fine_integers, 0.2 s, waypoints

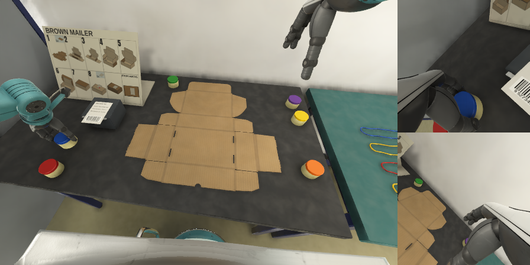R 471 -178 1191, 0 0 -100, 100 0 0, 96, tips 15 -12 123, 21 106 124, 4 106 125. L 424 506 887, -3 -21 -98, -7 -97 21, 49, tips 15 -14 124, 21 -79 125, 4 -79 125. Base. Head 4 54. Camera 136 5 1368, 58 4 -81, 7 -100 0
47115,-17793,119149,-22197,-22215,-1,9600,1504,-1201,12308,2121,10562,12425,405,10632,12533,42436,50641,88671,29251,-1118,-264,4941,1521,-1446,12441,2081,-7863,12527,407,-7909,12531,0,0,0,666,9452

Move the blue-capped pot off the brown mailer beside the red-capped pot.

47127,-17817,119145,-22194,-22213,5,9600,1500,-1198,12309,2123,10560,12426,403,10630,12534,42604,50824,85269,29311,-1123,-175,3443,1601,-3005,12225,2113,-6739,12451,428,-7296,12421,3,-2,0,666,9452
